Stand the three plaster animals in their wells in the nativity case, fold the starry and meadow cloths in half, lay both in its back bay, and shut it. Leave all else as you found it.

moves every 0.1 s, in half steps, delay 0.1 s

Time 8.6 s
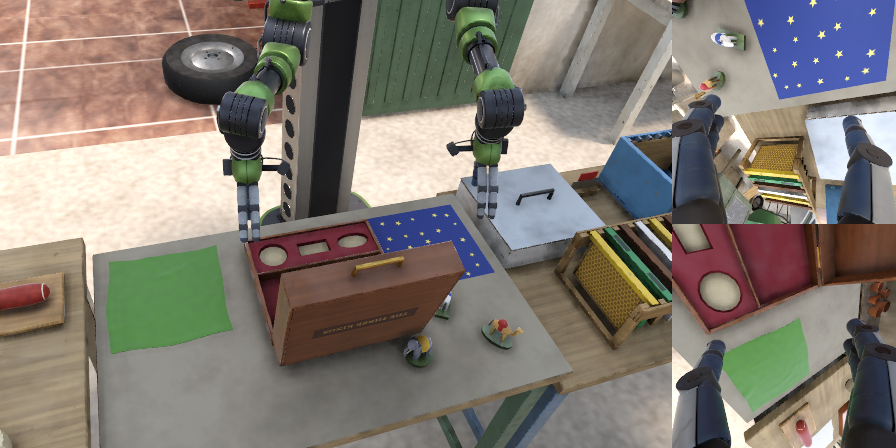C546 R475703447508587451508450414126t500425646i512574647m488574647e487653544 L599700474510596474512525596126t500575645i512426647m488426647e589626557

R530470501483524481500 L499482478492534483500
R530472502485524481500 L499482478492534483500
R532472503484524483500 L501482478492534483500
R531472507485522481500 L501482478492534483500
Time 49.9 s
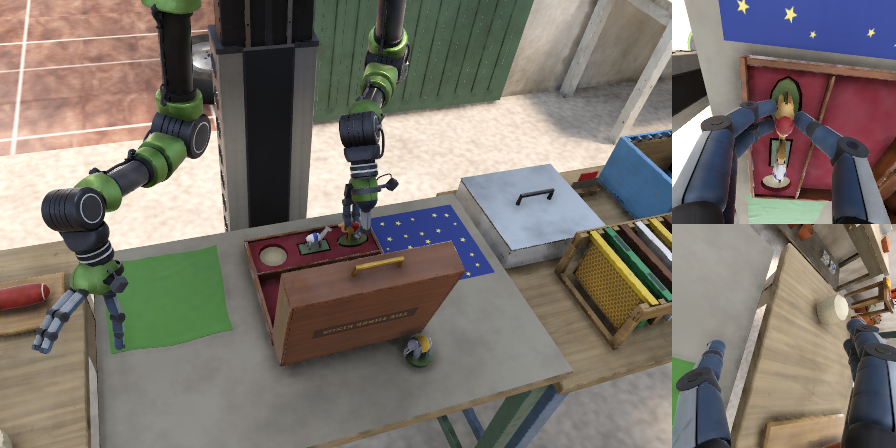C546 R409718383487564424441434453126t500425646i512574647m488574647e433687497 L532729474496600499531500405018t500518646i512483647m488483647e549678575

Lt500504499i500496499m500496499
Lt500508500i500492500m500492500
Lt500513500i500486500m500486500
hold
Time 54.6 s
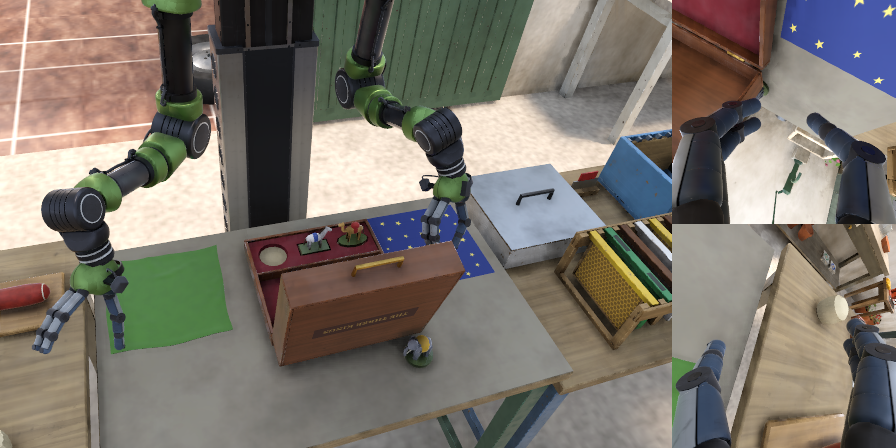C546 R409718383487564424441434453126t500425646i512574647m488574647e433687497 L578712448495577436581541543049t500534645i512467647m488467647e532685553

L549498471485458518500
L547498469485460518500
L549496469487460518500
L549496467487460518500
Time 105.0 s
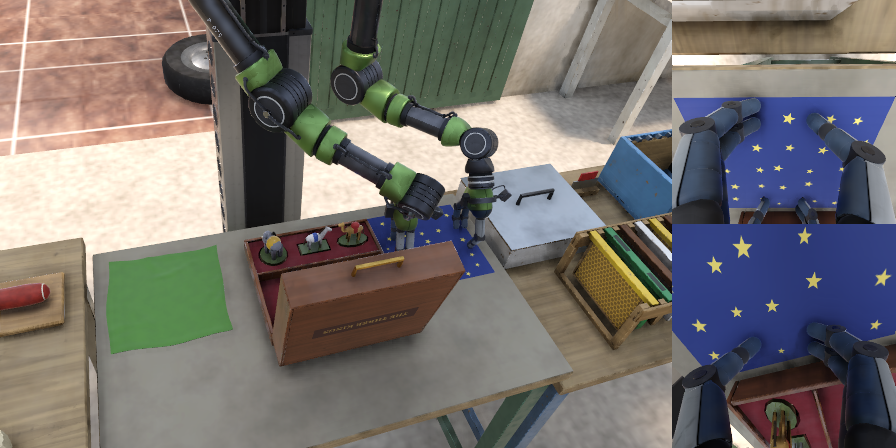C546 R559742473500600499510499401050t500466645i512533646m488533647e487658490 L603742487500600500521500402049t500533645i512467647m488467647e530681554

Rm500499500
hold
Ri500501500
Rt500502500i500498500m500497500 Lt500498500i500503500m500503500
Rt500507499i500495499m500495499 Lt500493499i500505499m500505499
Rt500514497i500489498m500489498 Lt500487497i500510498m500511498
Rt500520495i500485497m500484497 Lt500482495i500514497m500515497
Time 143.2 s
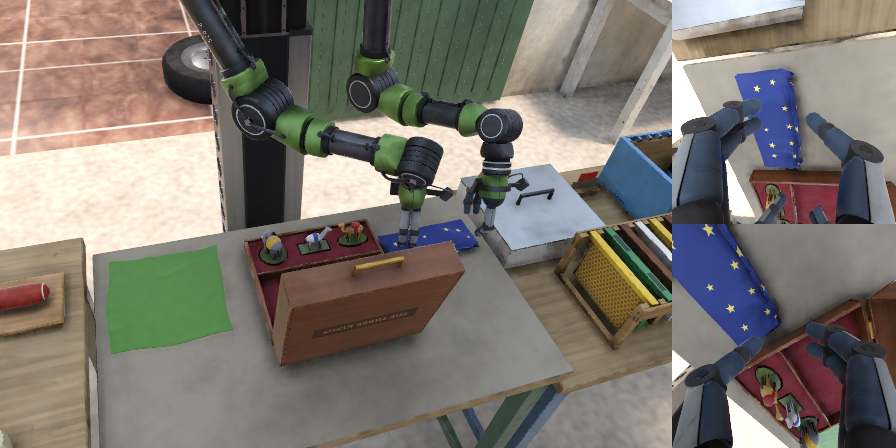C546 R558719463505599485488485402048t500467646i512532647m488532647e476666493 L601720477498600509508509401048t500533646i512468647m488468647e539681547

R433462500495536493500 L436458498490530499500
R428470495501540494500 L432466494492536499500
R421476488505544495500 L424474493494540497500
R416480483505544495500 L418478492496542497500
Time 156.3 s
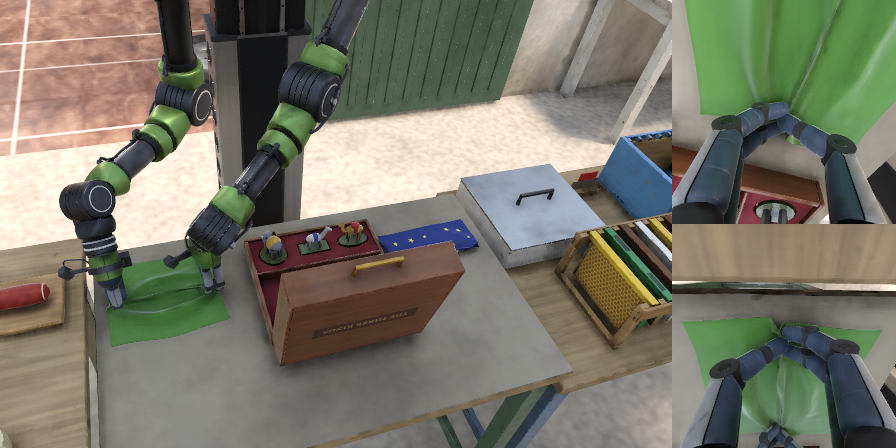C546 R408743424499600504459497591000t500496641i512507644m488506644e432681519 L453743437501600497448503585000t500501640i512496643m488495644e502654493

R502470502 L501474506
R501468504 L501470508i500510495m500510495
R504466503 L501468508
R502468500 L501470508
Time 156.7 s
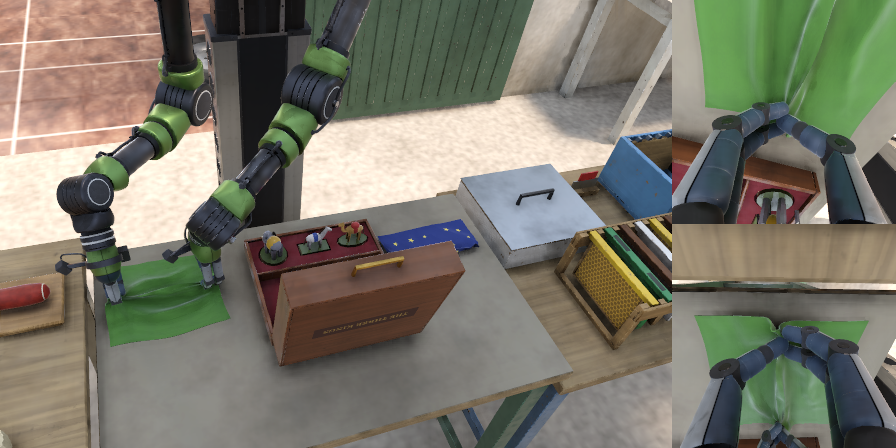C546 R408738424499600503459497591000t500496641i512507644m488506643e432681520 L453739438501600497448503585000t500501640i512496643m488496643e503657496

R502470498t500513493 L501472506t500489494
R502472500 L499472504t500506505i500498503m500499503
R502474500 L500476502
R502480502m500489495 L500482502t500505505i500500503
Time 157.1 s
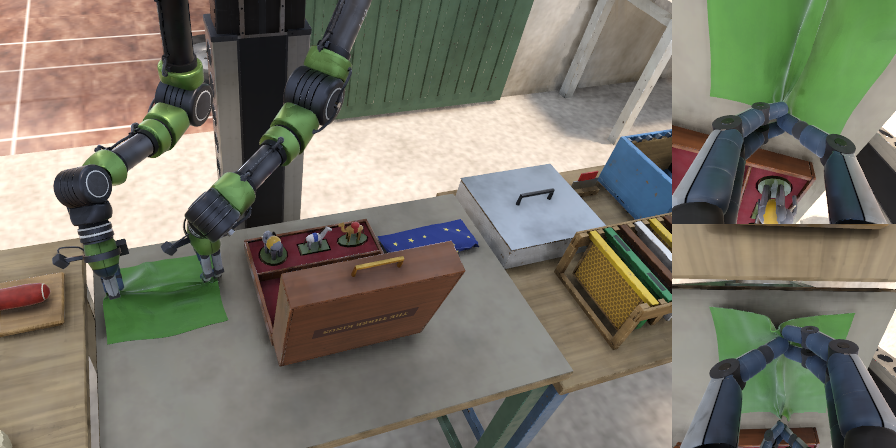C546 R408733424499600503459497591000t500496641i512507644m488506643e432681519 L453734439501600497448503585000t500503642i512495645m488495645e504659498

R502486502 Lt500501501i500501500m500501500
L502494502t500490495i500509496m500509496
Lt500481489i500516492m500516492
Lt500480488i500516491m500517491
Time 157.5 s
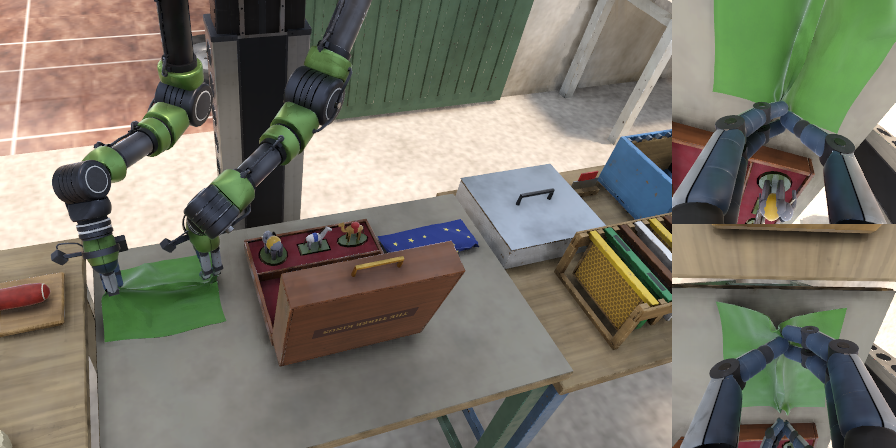C546 R408731424499600503459497591000t500496641i512507644m488506644e432681519 L453732439501600497448503585000t500504643i512496646m488497646e504659499

Lt500483490i500515492
hold
L500500502t500490494i500509495m500509495
L498500500t500500499i500501499m500501499
L496502499t500516503i500486501m500486501
L494506499t500510503i500492501m500493501
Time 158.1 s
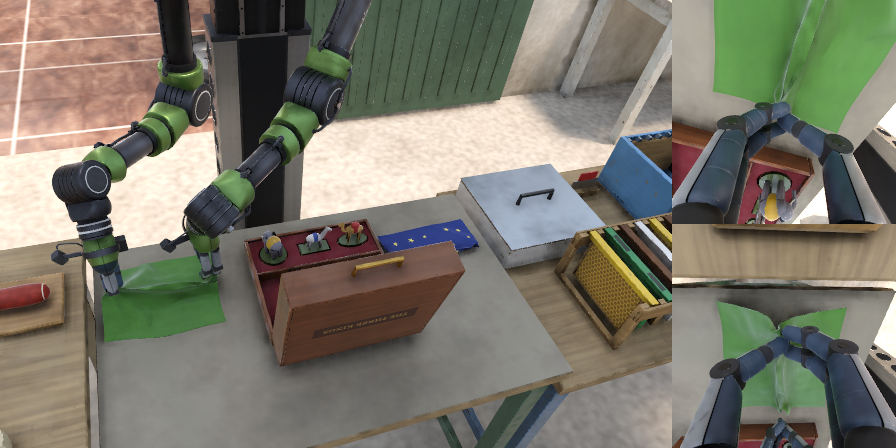C546 R408731424499600503459497591000t500496641i512507644m488506644e432681519 L452732439501600497448503585000t500502642i512497645m488498645e504659498

L494512499t500515503i500486502m500486502
L494516499t500517501i500483501m500483501
L494522499t500518501i500482501m500481501
L494530501t500513500m500486500
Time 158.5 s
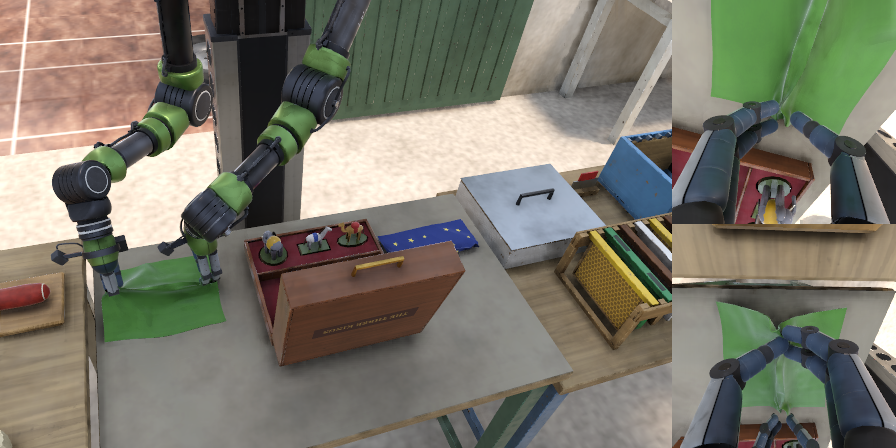C546 R408731424499600503459497591000t500496641i512507644m488506644e432681519 L451734438501600498448503585017t500518646i512484646m488484647e503657497

L495530503
L498528502i500497500
L500524502
L502520502
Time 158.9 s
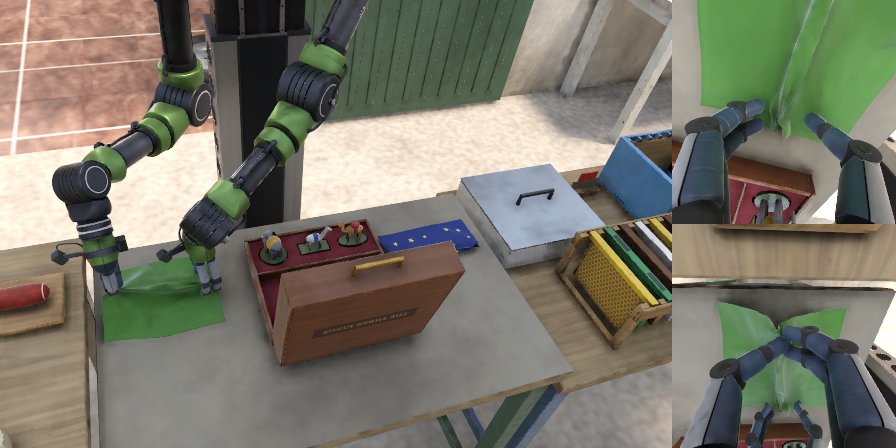C546 R408731424499600503459497591000t500496641i512507644m488506644e432681519 L450740438501600498448503585043t500531646i512471647m488470647e501654494

L502512502
L502508502
L502504502
hold
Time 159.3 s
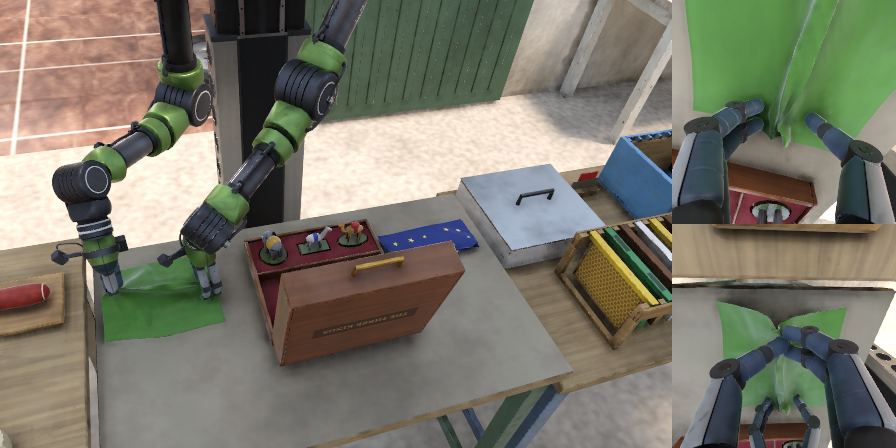C546 R408731424499600503459497591000t500496641i512507644m488506644e432681519 L450742438501600498448503585044t500531645i512470647m488470647e500652492

hold
hold
Lt500498500i500503500m500502500
Lt500490498i500509498m500508498
L502504502t500482495i500514496m500514496
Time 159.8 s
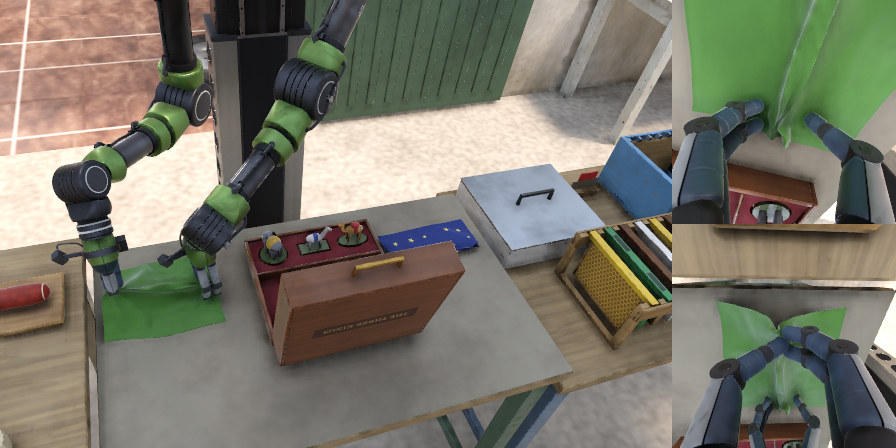C546 R408731424499600503459497591000t500496641i512507644m488506644e432681519 L450742438501600498448502586044t500531645i512471647m488470647e500652492

Lt500480494i500514496m500515496
Lt500487496i500509498m500510498
Lt500497501i500503501m500503501
Lt500502503
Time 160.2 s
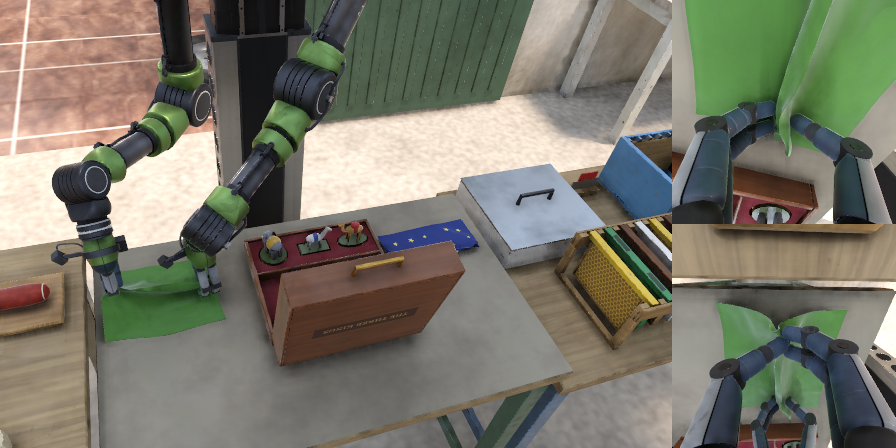C546 R408731424499600503459497591000t500496641i512507644m488506644e432681519 L450743438501600498448502585011t500513640i512485643m488484643e500652492

Lt500505503i500498502m500498502
Lt500508503i500494502m500494502
L502500502t500511503i500491502m500491502
Lt500511503i500491502m500491502
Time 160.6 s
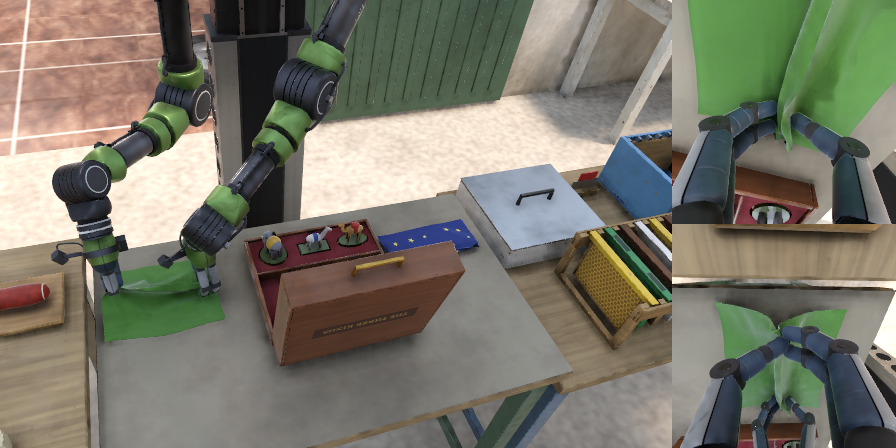C546 R408731424499600503459497591000t500496641i512507644m488506644e432681519 L450743438501600497448503585014t500515643i512484645m488484645e500652492

Lt500511502i500492501m500492501
Lt500511503i500493501m500493502
Lt500511502m500494501
Lt500505502i500500501m500500501
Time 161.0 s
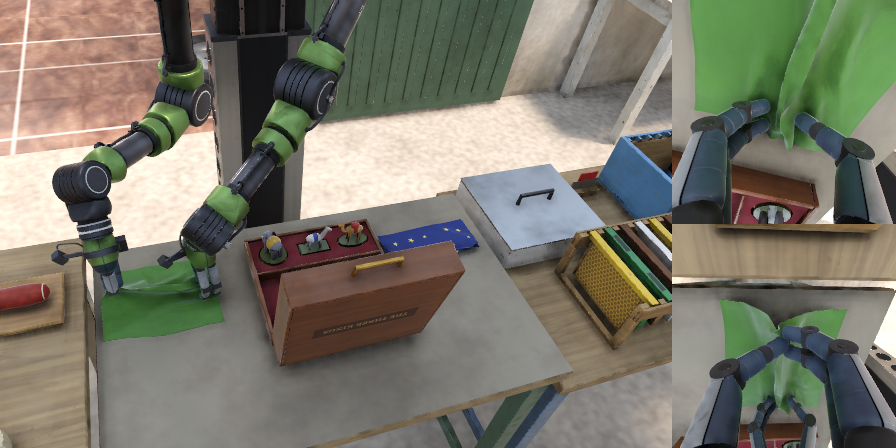C546 R408731424499600503459497591000t500496641i512507644m488506644e432681519 L450743437501600497448503585028t500521644i512476646m488476646e500651492

Lt500497500i500505499m500504499
Lt500489497i500512497m500511497
Lt500481493i500517495m500517495
Lt500484494m500513496
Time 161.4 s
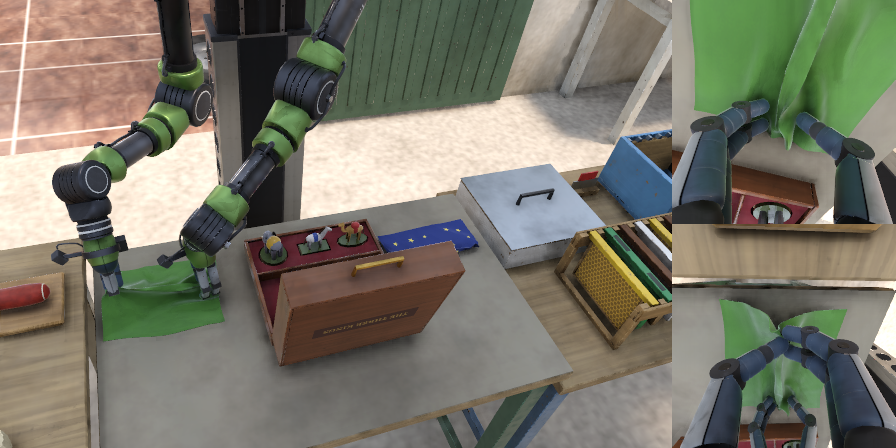C546 R408731424499600503459497591000t500496641i512507644m488506644e432681519 L450743437501600498448503585025t500521644i512478646m488478646e500651492

Lt500493498i500507499m500507499
Lt500502502i500500501m500500501
Lt500504504m500498502
Lt500507504i500496502m500496502
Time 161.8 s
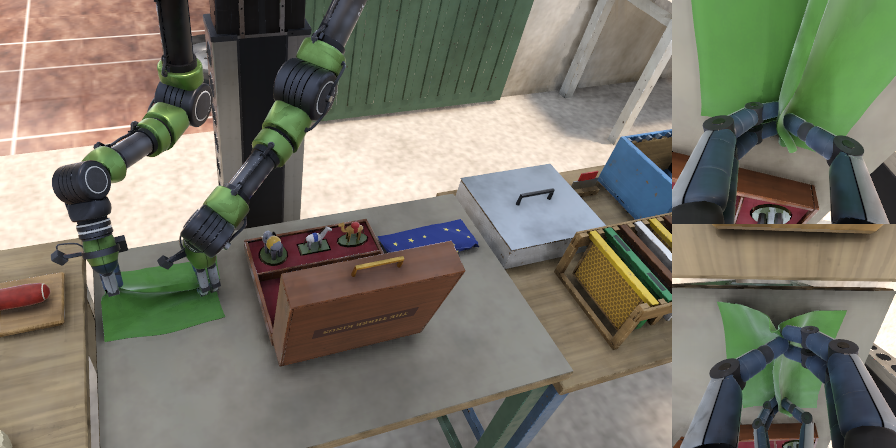C546 R408731424499600503459497591000t500496641i512507644m488506644e432681519 L450743437501600497448503585000t500507640i512490643m488490643e500651492

L502500502t500510504i500493503m500493503
Lt500511504i500492503m500492503
Lt500511503i500493502m500492502
Lt500511503i500493502m500492502
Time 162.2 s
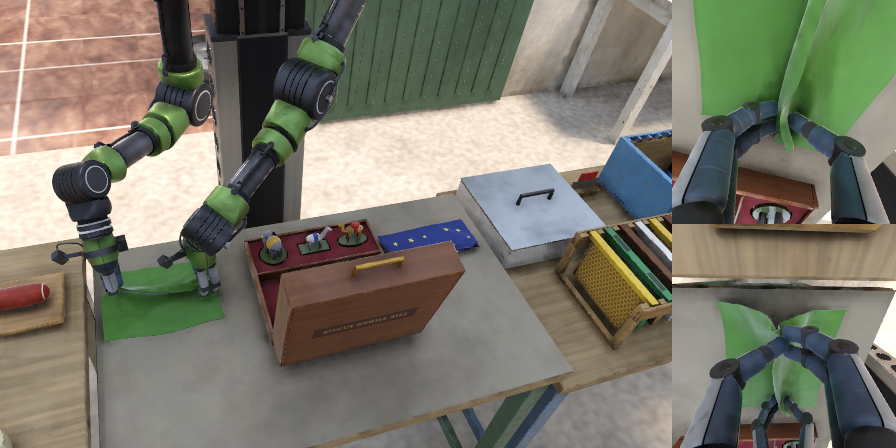C546 R408731424499600503459497591000t500496641i512507644m488506644e432681519 L450743437501600497448503585009t500513643i512486645m488486645e500651491

Lt500511503i500494502m500493502
Lt500511503i500494502m500494502
Lt500503501i500499500m500499500
Lt500494498i500506498m500506498
Lt500487495i500512496m500511496
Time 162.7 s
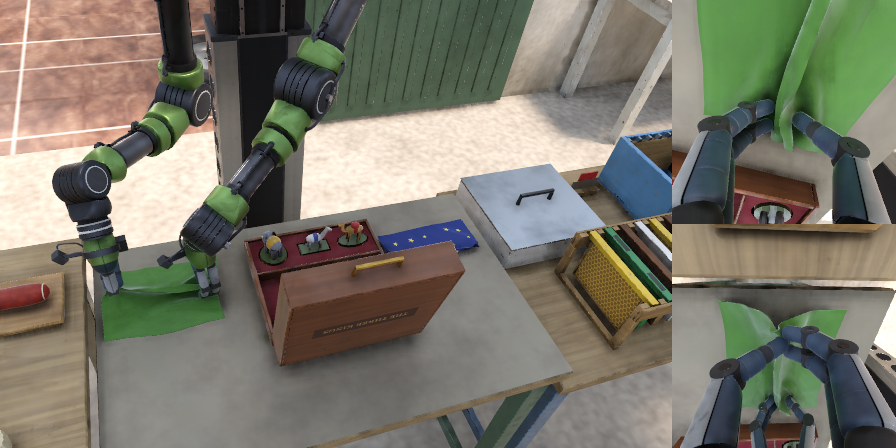C546 R408731424499600503459497591000t500496641i512507644m488506644e432681519 L450742437501600497448503585019t500518645i512481647m488481646e500651491

Lt500483493i500515495m500514495
hold
Lt500495499i500505499m500505499
Lt500498501
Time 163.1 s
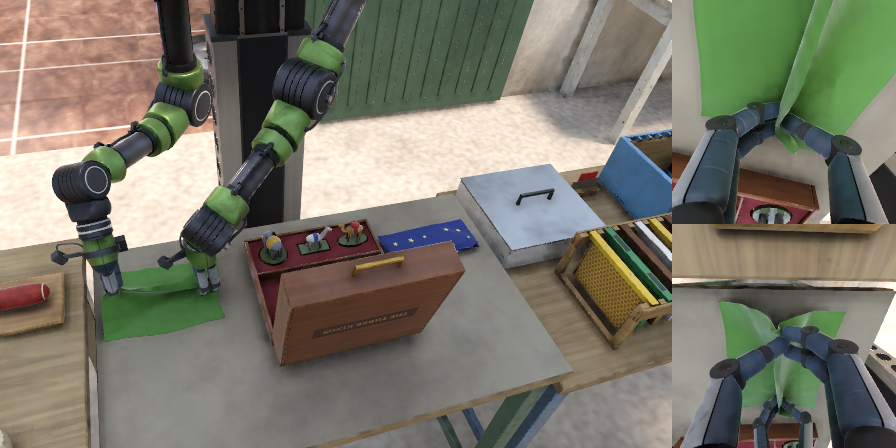C546 R408731424499600503459497591000t500496641i512507644m488506644e432681519 L450743437501600497448503585000t500505640i512492643m488492643e499651491

Lt500498500m500503500
Lt500498500
Lt500493497i500508497m500507498
Lt500490495i500511496m500510496
Lt500488494i500512495m500511496
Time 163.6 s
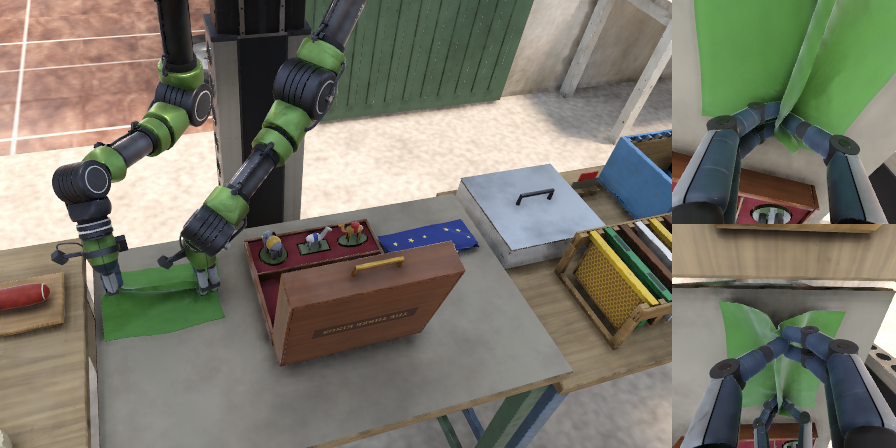C546 R408731424499600503459497591000t500496641i512507644m488506644e432681519 L450743437501600497448503585000t500505641i512492644m488492644e500651491

Li500512495
Lt500487494m500511496
Li500512495
Li500513495m500511495
Lt500487493m500512495
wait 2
L503498505
L503494505
L503488505t500486493
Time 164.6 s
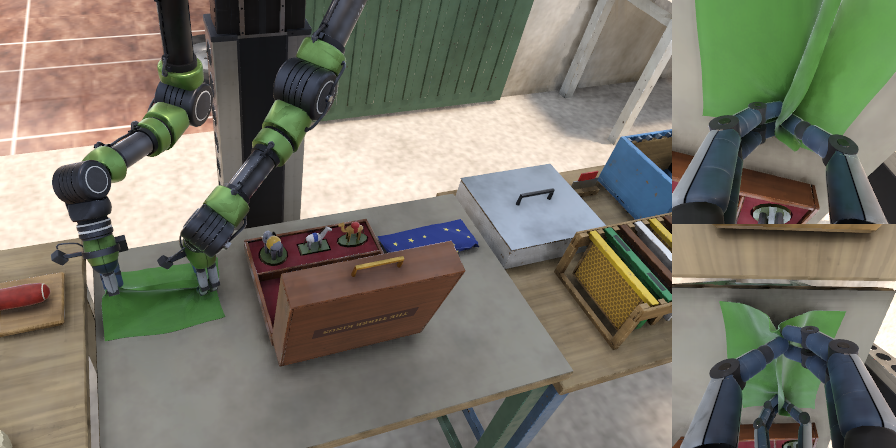C546 R408731424499600503459497591000t500496641i512507644m488506644e432681519 L450743437501600497448503585000t500504641i512493645m488493644e500651492

R502496502 L501480504498500500500
R501494504498500500500 L499472504i500514494
R501492504 L497468506496500499500m500512494
R501492504 L499466504t500486492
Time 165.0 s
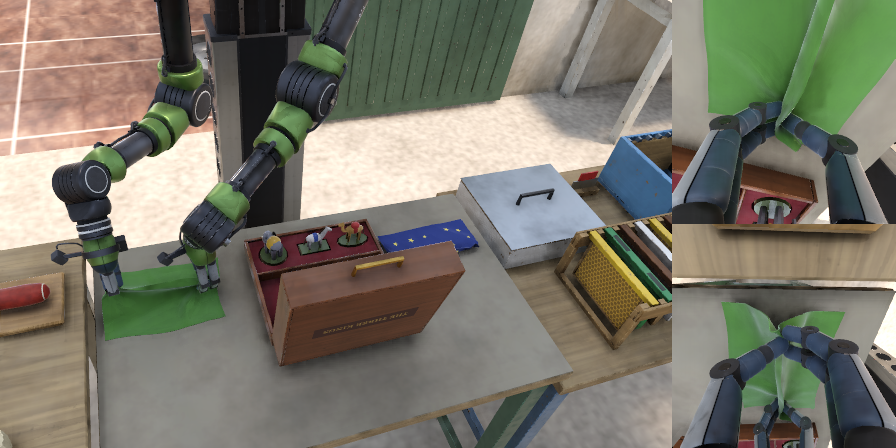C546 R408731424499600503459497591000t500496641i512507644m488506644e432681519 L450741438501600497448503585000t500504642i512493645m488493644e501654494

R499492504 L501466506m500513494
R499488506498500500500 L501462508496500499500
R499482510496500499500 L500460514494500497500
R498470516494500499500 L499456520494500497500
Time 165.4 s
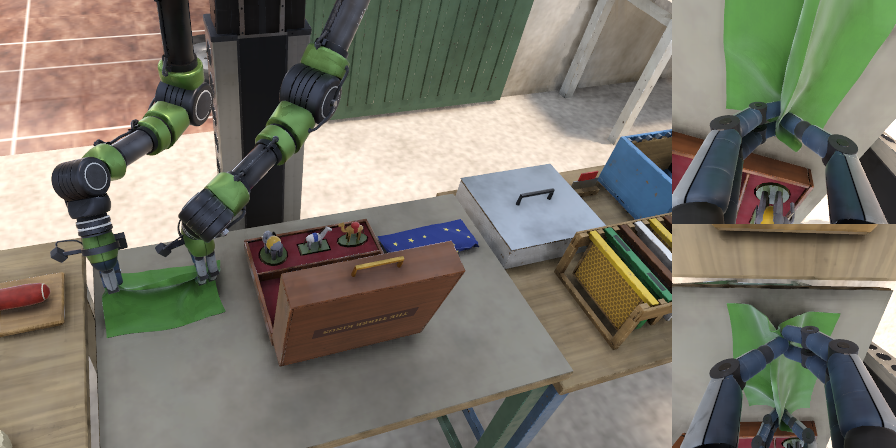C546 R408730424500600502459498591000t500496641i512507644m488506644e432681520 L450735438501600495448505585000t500504642i512493645m488493644e503658498

R497460522494500499500 L498452524494500497500
R494450527494500499500 L496450528492500499500
R491446531494500497500 L495450532492500499500
R489450535494500497500 L491454533492500497500
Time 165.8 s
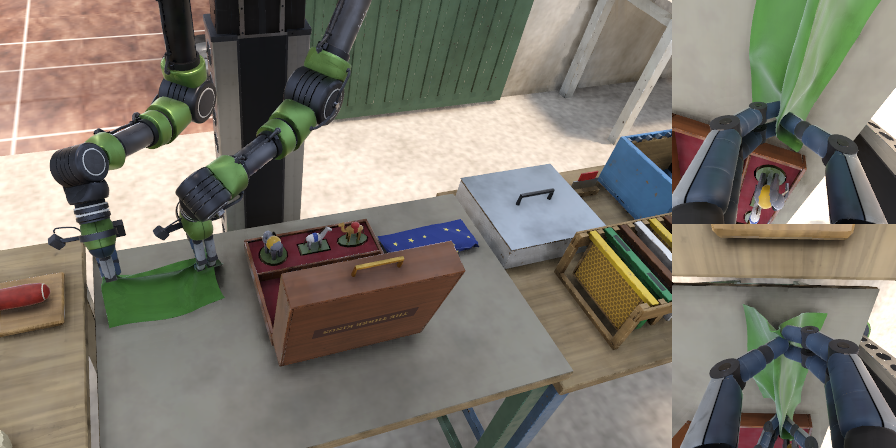C546 R408723427500600499459501591000t500496641i512507644m488506644e433681523 L450727441503600491448509585000t500504642i512493645m488493644e504663504

R488456537494500497500 L489458533492500497500
R490462537494500499500 L489464535494500497500
R490466539496500499500 L488466537494500497500
R490472541496500499500 L490472541494500497500
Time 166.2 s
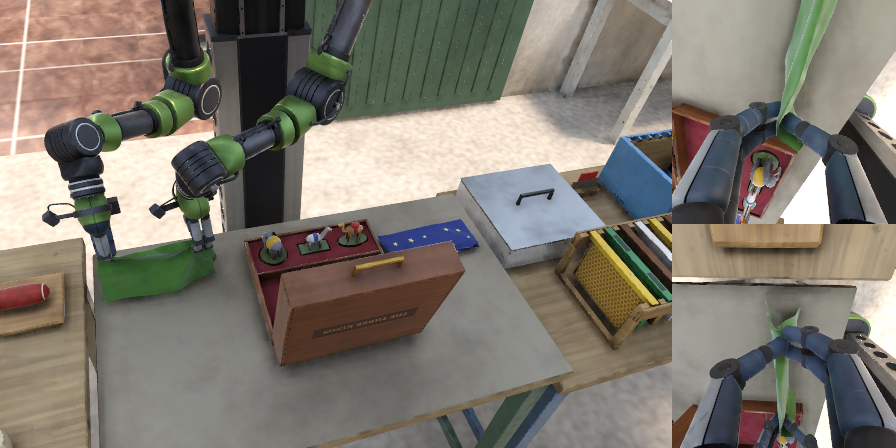C546 R405716433502600495459505591000t500496641i512507644m488506644e436680526 L448719447504599486448514585000t500504642i512493645m488493644e505666509

R487474545496500499500 L489474545492500497500
R487480545496500497500 L489480547
R486484542496500499500 L489484545494500499500
R488490537496500499500 L492490539496500499500
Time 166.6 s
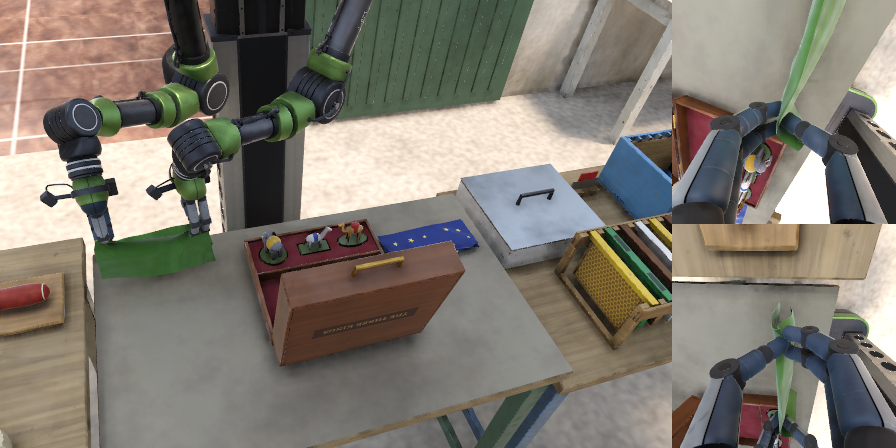C546 R403711440503600492459508591000t500496641i512507644m488506644e440680530 L446715454506598483449518584000t500504642i512493645m488493644e506669515

R492492529 L493492531496500499500
R497496520 L495494521
hold
hold
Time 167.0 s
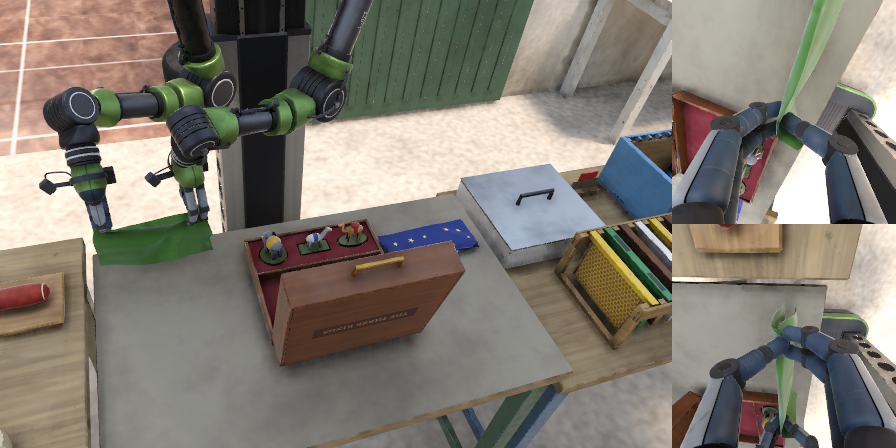C546 R401710445503600491459510591000t500496641i512507644m488506644e443679532 L444713459506598480449520583000t500504642i512493645m488493644e506671519

hold
hold
hold
hold
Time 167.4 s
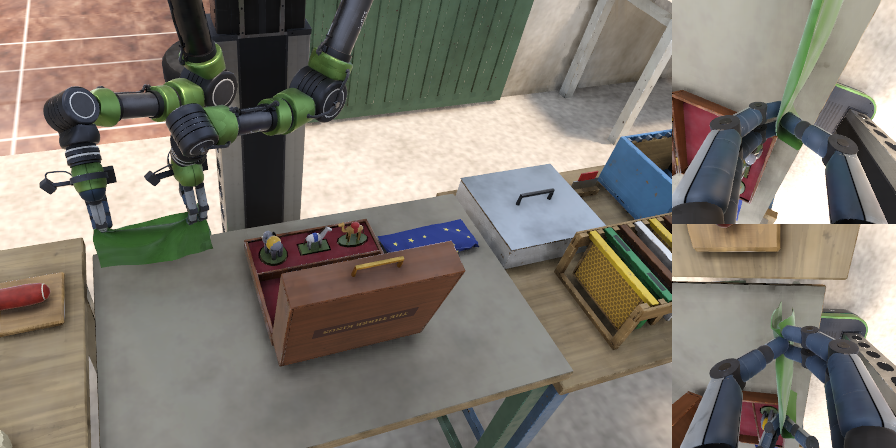C546 R401710445503600491459510591000t500496641i512507644m488506644e443679533 L444713459506598480449520583000t500504642i512493645m488493644e506671519

hold
hold
hold
hold
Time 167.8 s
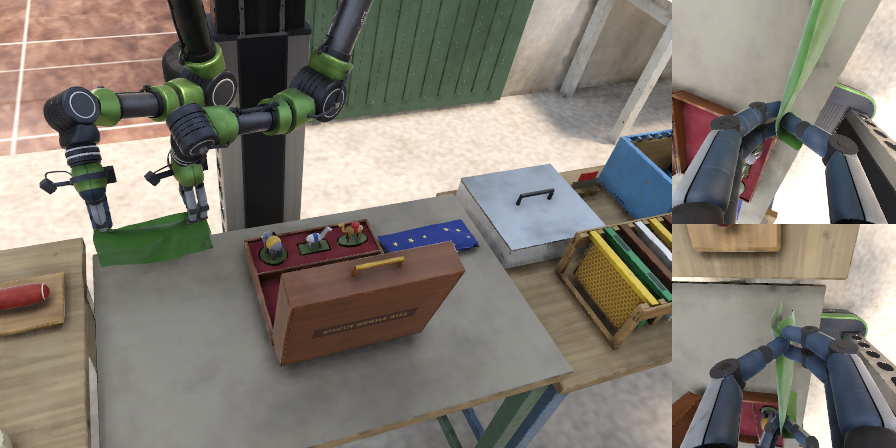C546 R401710445503600491459510591000t500496641i512507644m488506644e443679533 L444713459506598480449520583000t500504642i512493645m488493644e506671519

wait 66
R499504508 L499506508
R498512516 L498514512
R497522520 L495524518
R497528520 L495528519
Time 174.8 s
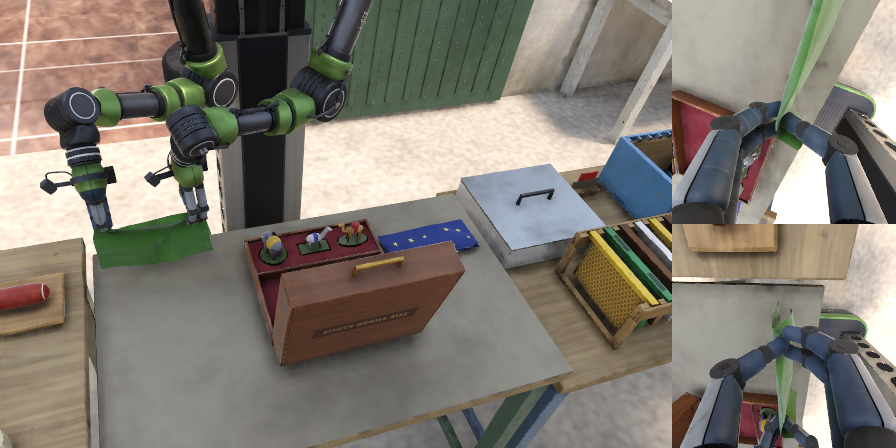C546 R401711446503600491459510591000t500496641i512507644m488506644e444679533 L444715460506598480449520583000t500504642i512493645m488493644e507671519

R500530514 L498530514
R501528504502500500500 L501528504
R508524485504500501500 L508526487502500500500
R513520468506500503500 L513522470504500503500
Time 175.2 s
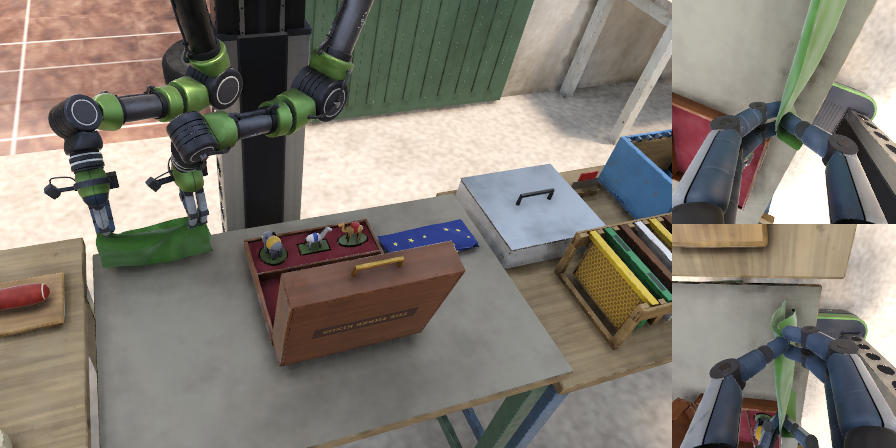C546 R401717448503600491459509591000t500496641i512507644m488506644e446678535 L443720462507598480449520583000t500504642i512493645m488493644e507672521

R517518452506500503500 L517516454504500503500
R521516442506500503500 L520512446
R521514442506500503500 L520510446502500500500
R522516447508500503500 L518514450504500501500
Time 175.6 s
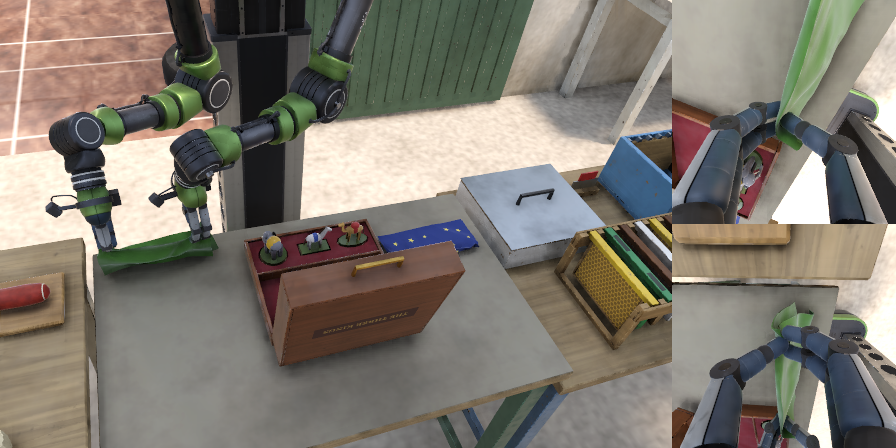C546 R403720439502600496459505591000t500496641i512507644m488506644e441679532 L446723454506598483449518584000t500504642i512493645m488493644e507670517

R520518450508500503500 L515518456
R517520452510500501500 L514522460504500503500
R517522456510500501500 L514524464504500503500
R516522460510500503500 L514524464504500503500
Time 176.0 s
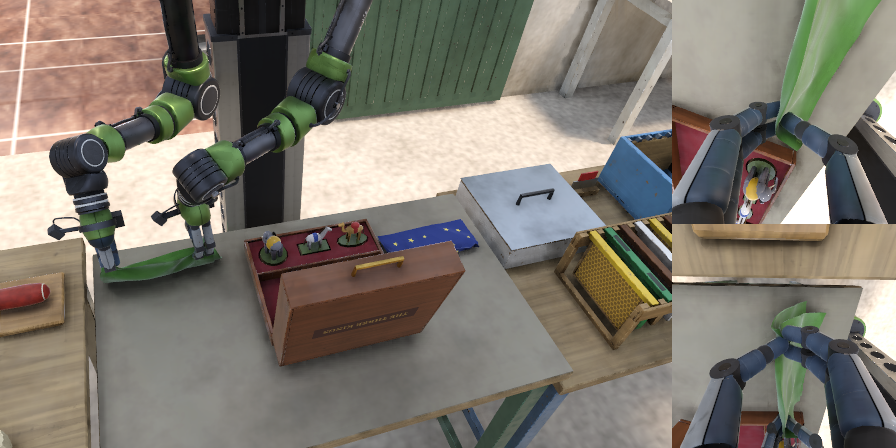C546 R406724430500600501459499591000t500496641i512507644m488506644e435681525 L448727446505599485449515584000t500504642i512493645m488493644e505667510

R516524464510500503500 L515524466504500501500
R513524466510500503500 L513522468504500501500
R511526467510500503500 L512522472
R511528469510500503500 L510522473502500502500
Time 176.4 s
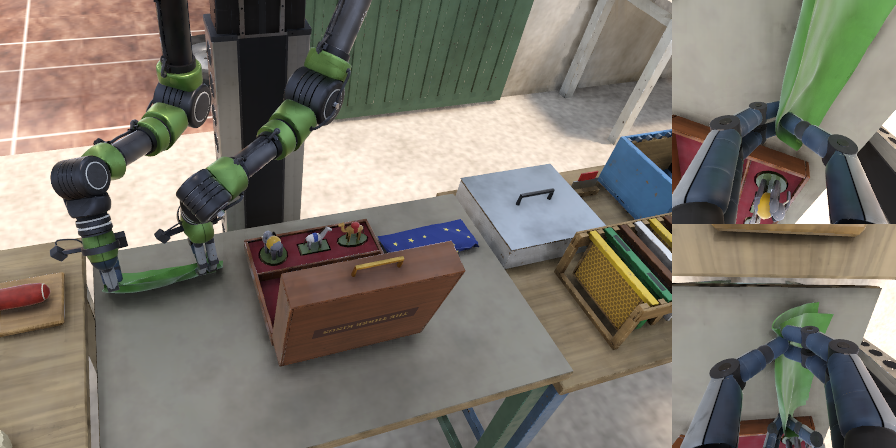C546 R409728424498600508459492591000t500496641i512507644m488506644e431681518 L450731440504599488448513585000t500504642i512493645m488493644e504663504

R510530473508500503500 L510524477502500502500
R510530477508500503500 L510524477
R507530479508500503500 L509524481
R507530479510500503500 L507524483
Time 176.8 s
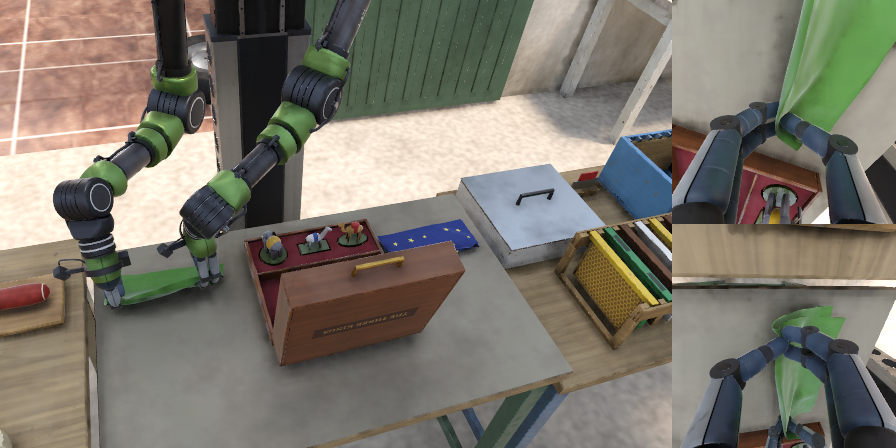C546 R410734419496599513459486590000t500496641i512507644m488506644e429681511 L452736435503599489448511585000t500504642i512493645m488493644e503659499

R507528483510500503500 L506522485500500500500
R504526486508500503500 L506520487502500500500
R503520490506500503500 L503514490
R503514494 L503512494
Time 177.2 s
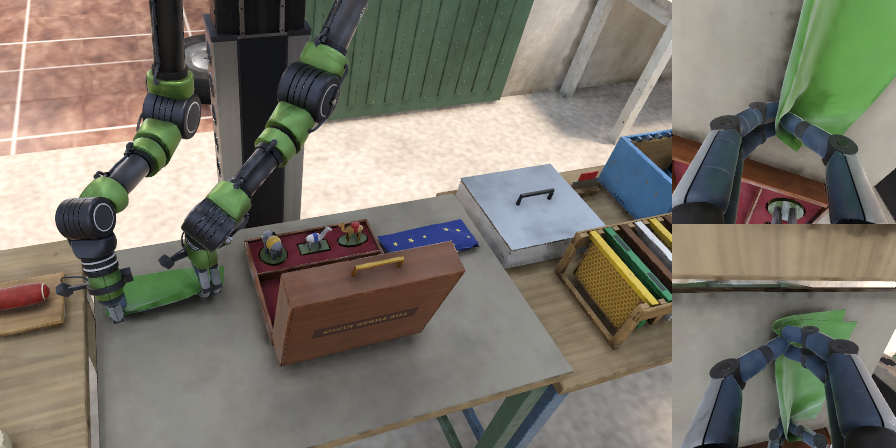C546 R411739416494598519460480589000t500496641i512507644m488506644e428681506 L453740432503599490448510585000t500504642i512493645m488493644e502654494

R502506498502500500500
hold
hold
hold
hold
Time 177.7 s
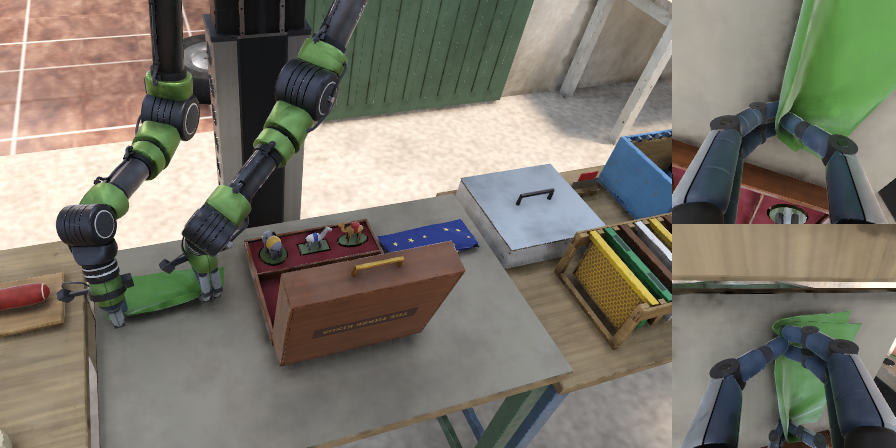C546 R411741415494598520460479589000t500496641i512507644m488506644e428680504 L453741431503599490448510585000t500504642i512493645m488493644e500651491

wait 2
R502498498t500511495i500490496m500491497 L504498503t500486493m500512495
R505498497t500509496i500492496m500492497 L504498499t500493497i500507497m500506498
R505498495t500504498i500496498m500496498 L505498495t500506502i500497501m500496501
R505498493t500495502i500503501m500504501 L505496493t500511504i500493502m500492502
R503496490t500480504i500516502m500516502 L505494491t500521503i500483501m500482501
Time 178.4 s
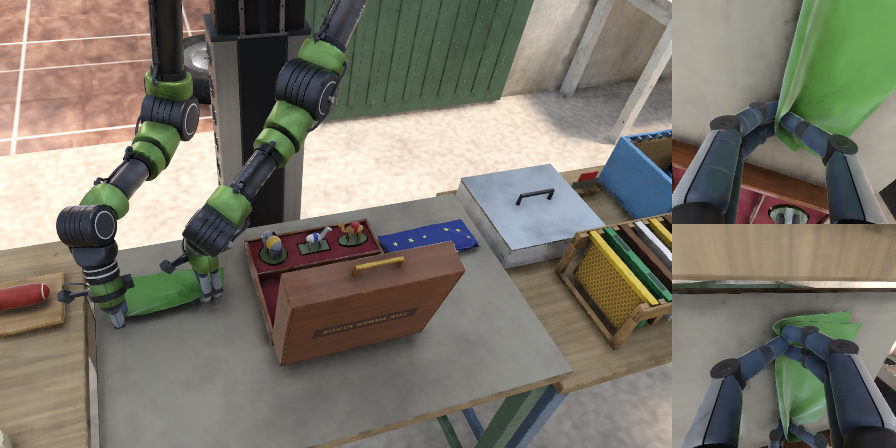C546 R412741414494598520460479589000t500496641i512507644m488506644e427680503 L453741431503599490448510585000t500505642i512492645m488493645e500651490

R504494488t500487504i500509502m500510503 L506492489t500510502i500492501m500493501
R506492489t500483503i500514502m500515502 L506492489t500511500i500489500m500490500
R505492491t500485501i500515501m500515501 L506490489t500512500i500487500m500488500
R505488493498500500500t500487500i500513500 L508484489i500488500
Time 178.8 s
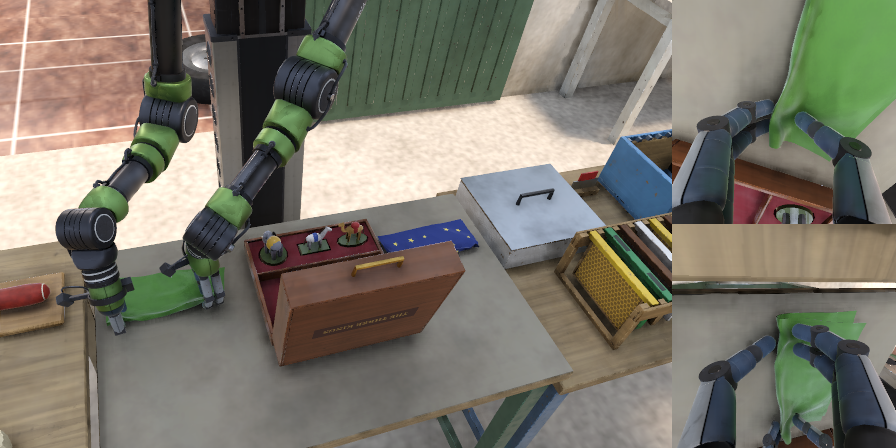C546 R412740412494598520460479589020t500481645i512518647m488518647e427680501 L454741428503599490448510585023t500521645i512481647m488481646e500648488

R505482495496500499500 L508476487
R505474495494500499500 L509470491
R505470497494500499500 L507466493500502500500
R502470498494500497500 L509464497500510498500
